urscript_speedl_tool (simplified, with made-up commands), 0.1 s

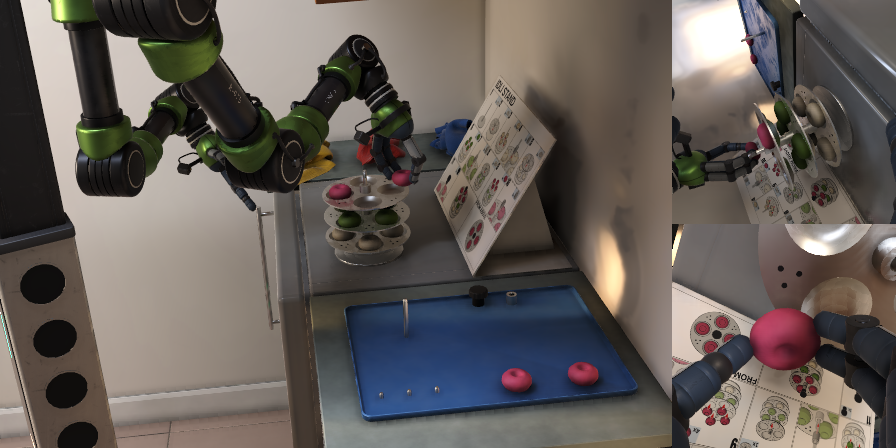R 84 674 1651, 16 98 13, -67 1 75, 37, tips 0 -28 145, 12 26 147, -12 27 146. L -240 718 1757, 57 35 -74, 9 87 48, 126, tips 0 75 145, 12 -74 147, -12 -74 147. Base. Camera 1704, -3 42 91, 100 7 0

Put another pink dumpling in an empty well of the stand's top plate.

right: speedl(in_tool([-0.007, 0.077, 0.022, 0.01, 0.00, 0.07]), a=5)
right: rq_move(210)
right: set_thumb([0.000, 0.000, 0.000])
right: set_index([0.000, 0.000, 0.000])
right: set_middle([0.000, 0.000, 0.000])
left: speedl(in_tool([0.000, 0.000, 0.000, 0.00, 0.00, 0.00]), a=5)
left: rq_move(0)
left: set_thumb([0.000, 0.000, 0.000])
left: set_index([0.000, 0.000, 0.000])
left: set_middle([0.000, 0.000, 0.000])
set_base([0.000, 0.000, 0.00])
